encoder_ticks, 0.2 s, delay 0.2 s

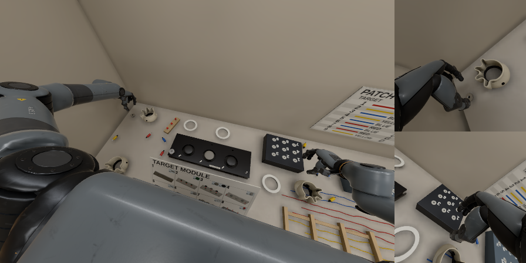R joints 37 104 -89 118 -1 -17 101, 451 -399 177, 0 1 -100, 100 2 0, 52, tips 17 12 124, 27 81 124, 6 81 125, -13 40 67. L joints 46 78 -81 66 98 -23 -2, 561 609 128, -11 8 -99, -99 -5 11, 31, tips 17 -14 123, 26 -78 125, 6 -43 75, -13 -40 67. Torso joints 812. Base. Head 17 57. Camera 117 21 753, 52 16 -84, 29 -96 0
2468,3232,1038,3395,2033,1858,3195,52,17,12,124,27,81,124,6,81,125,-13,40,67,2568,2934,1127,2796,3168,1783,2025,31,17,-14,123,26,-78,125,6,-43,75,-13,-40,67,812,0,0,2048,2243,2700

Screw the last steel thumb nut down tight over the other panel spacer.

2468,3232,1037,3395,2034,1858,3194,52,17,13,124,27,81,124,6,81,125,-13,40,68,2546,2946,1150,2750,3196,1834,2128,30,17,-14,124,27,-78,125,6,-43,75,-13,-40,66,812,0,0,2048,2243,2700
